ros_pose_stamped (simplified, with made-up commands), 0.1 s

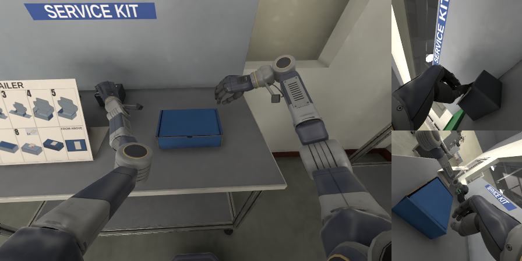R 646 -136 996, 30 37 -88, -10 93 36, 8, tips 15 35 124, 21 58 125, 4 58 125, -12 59 121, -28 61 109. L 825 402 948, 65 60 -47, -56 -5 -83, 0, tips 15 -41 124, 21 -55 125, 4 -52 124, -12 -50 121, -28 -52 109. Base. Camera 116 -4 1364, 71 -3 -71, -5 -100 0
right_pose: {position: {x: 0.6457, y: -0.1357, z: 0.9957}, orientation: {x: -0.019, y: 0.969, z: 0.189, w: 0.158}}
right_gripper: {position: 0.0082}
right_thumb: {thumb_x: 0.0146, thumb_y: 0.0350, thumb_z: 0.1243}
right_index: {index_x: 0.0209, index_y: 0.0584, index_z: 0.1255}
right_middle: {middle_x: 0.0039, middle_y: 0.0581, middle_z: 0.1254}
right_ring: {ring_x: -0.0120, ring_y: 0.0592, ring_z: 0.1213}
right_little: {little_x: -0.0278, little_y: 0.0606, little_z: 0.1095}
left_pose: {position: {x: 0.8254, y: 0.4025, z: 0.9481}, orientation: {x: -0.716, y: 0.475, z: -0.122, w: 0.498}}
left_gripper: {position: 0.0000}
left_thumb: {thumb_x: 0.0149, thumb_y: -0.0412, thumb_z: 0.1237}
left_index: {index_x: 0.0206, index_y: -0.0549, index_z: 0.1253}
left_middle: {middle_x: 0.0042, middle_y: -0.0517, middle_z: 0.1244}
left_ring: {ring_x: -0.0120, ring_y: -0.0495, ring_z: 0.1214}
left_little: {little_x: -0.0280, little_y: -0.0516, little_z: 0.1093}
base: {forward: 0.0000, left: 0.0000, turn_left: 0.000}

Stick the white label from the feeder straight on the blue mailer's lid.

right_pose: {position: {x: 0.6459, y: -0.1356, z: 0.9955}, orientation: {x: -0.019, y: 0.969, z: 0.189, w: 0.158}}
right_gripper: {position: 0.0081}
right_thumb: {thumb_x: 0.0146, thumb_y: 0.0348, thumb_z: 0.1243}
right_index: {index_x: 0.0209, index_y: 0.0581, index_z: 0.1252}
right_middle: {middle_x: 0.0039, middle_y: 0.0579, middle_z: 0.1257}
right_ring: {ring_x: -0.0121, ring_y: 0.0598, ring_z: 0.1214}
right_little: {little_x: -0.0278, little_y: 0.0613, little_z: 0.1095}
left_pose: {position: {x: 0.8264, y: 0.4032, z: 0.9537}, orientation: {x: -0.715, y: 0.475, z: -0.122, w: 0.498}}
left_thumb: {thumb_x: 0.0149, thumb_y: -0.0473, thumb_z: 0.1217}
left_index: {index_x: 0.0206, index_y: -0.0509, index_z: 0.1233}
left_middle: {middle_x: 0.0045, middle_y: -0.0504, middle_z: 0.1237}
left_ring: {ring_x: -0.0119, ring_y: -0.0480, ring_z: 0.1207}
left_little: {little_x: -0.0275, little_y: -0.0511, little_z: 0.1093}
